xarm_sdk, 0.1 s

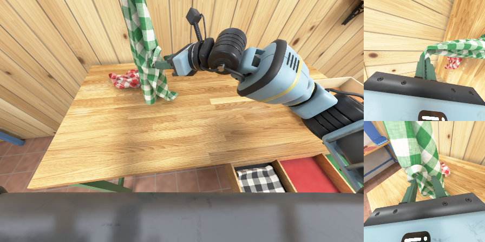R 591 61 1030, 49 78 -38, 84 -54 -1, 37. L 612 152 1294, 87 0 -50, -50 0 -87, 2. Base. Head 0 55. Camera 204 0 1245, 57 0 -82, 0 -100 0
right.set_servo_cartesian([590.9, 61.5, 1030.2, -179.1, -67.8, 56.8])
right.set_gripper_position(286)
left.set_servo_cartesian([612.4, 152.0, 1293.9, -119.9, -0.2, -90.1])
left.set_gripper_position(15)
base.move(0.0, 0.0, 0.0)
head.move(0.1, 55.0)

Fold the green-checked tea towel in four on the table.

right.set_servo_cartesian([591.0, 61.0, 1030.6, -179.4, -67.7, 57.0])
right.set_gripper_position(292)
left.set_servo_cartesian([612.5, 151.7, 1292.8, -120.0, -0.1, -90.1])
left.set_gripper_position(0)
base.move(0.1, -0.1, 0.0)
